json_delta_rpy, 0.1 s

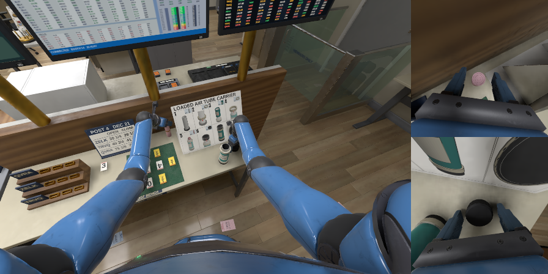R 641 -235 20, 0 0 -100, 59 -81 0, 77. L 779 180 130, 59 -24 -77, -38 -92 0, 58. Base. Camera 105 -6 848, 60 -5 -80, -9 -100 0

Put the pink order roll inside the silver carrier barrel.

{"right": {"position": {"x": 0.0, "y": -0.1, "z": -0.4}}, "left": {"position": {"x": 0.6, "y": -0.1, "z": -0.3}}}
